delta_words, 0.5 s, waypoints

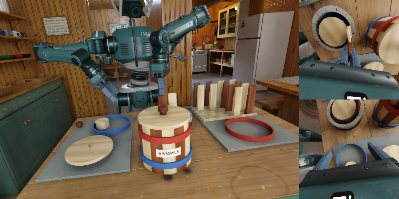R -174 201 699, 54 84 6, 11 0 -99, 110. L 39 188 653, 0 100 0, -34 0 -94, 8. Base. Camera 372, -2 32 95, 100 8 0

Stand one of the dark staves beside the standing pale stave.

R right 0 L right 3 down 11 near 1 tipaway 0 close 8 B500500500
